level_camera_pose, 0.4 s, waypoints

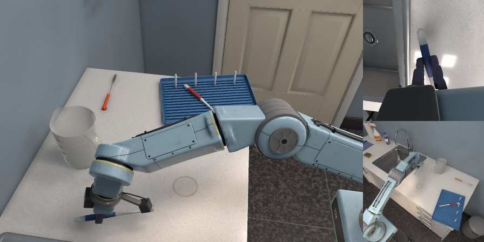R -187 735 424, -30 95 -4, -16 0 99, 14. Camera 1708, 1 70 71, 100 -1 0
R453684356470595496484500599014

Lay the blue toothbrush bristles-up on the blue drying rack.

R484674376470595503511500599009
